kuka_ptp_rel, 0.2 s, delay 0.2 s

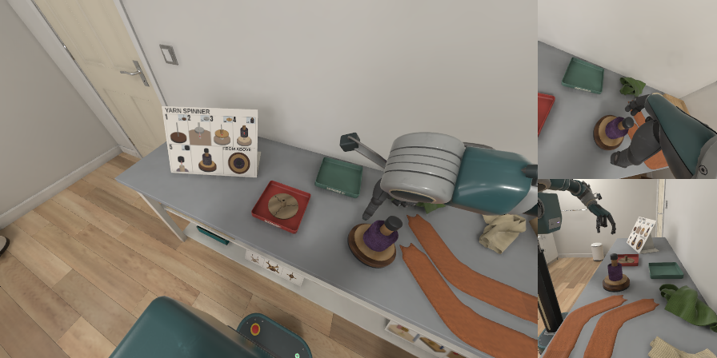R joints 114 43 -102 132 71 -95 111, 449 -96 281, 1 0 -100, 91 -41 0, 80, tips 15 -1 124, 24 94 125, 6 94 126, -10 41 66, -21 39 59. Torso joints 694. Base. Camera 124 31 634, 60 29 -75, 43 -90 0

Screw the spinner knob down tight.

PTP_REL {A1 0.06, A2 0.03, A3 0.06, A4 0.10, A5 0.09, A6 -0.06, A7 0.04}
GRIP(80.7)
